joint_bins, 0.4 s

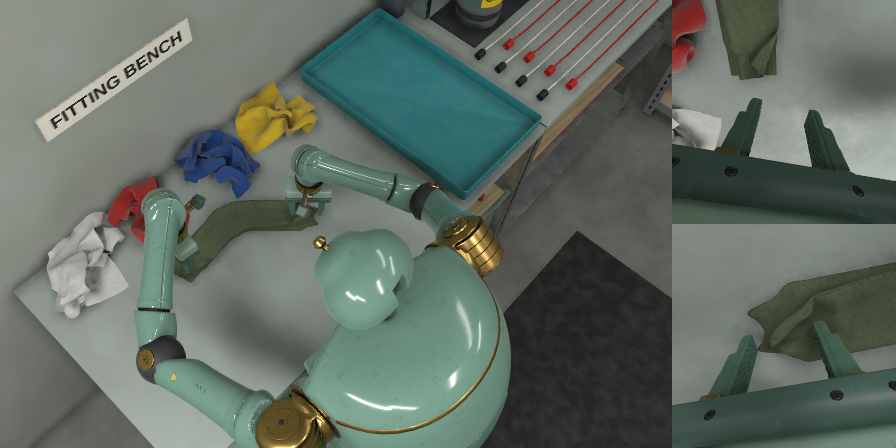R joints 49 28 -34 96 94 -132 -52, 551 -193 788, 6 6 -100, 69 72 8, 59. L joints 85 16 -58 75 120 -143 11, 606 137 915, 0 0 -100, -100 9 0, 45. Torso joints 242. Base. Camera -127 427 2330, 34 -36 -87, -73 -69 1

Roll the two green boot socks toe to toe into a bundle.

127 128 128 128 126 129 127 136 128 128 128 128 128 128 128 104 128 128 128 128
